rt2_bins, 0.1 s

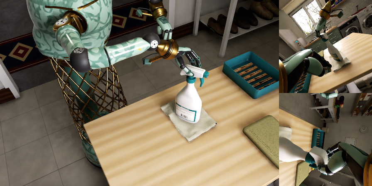R 543 -178 1042, 65 -22 -73, 32 95 0, 18, tips 13 19 104, 19 48 105, 4 49 106. L 388 10 986, 4 -35 -94, -79 56 -24, 0, tips 12 -34 104, 20 -41 105, 6 -41 105. Camera 591 -831 1626, -25 63 -73, 95 31 -6

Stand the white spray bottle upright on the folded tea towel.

0 129 128 127 128 128 128 245 128 128 128 128 128 128 128 128 128 128 128 128 128 128 128 253 128 128 128 128 128 128 128 128 128
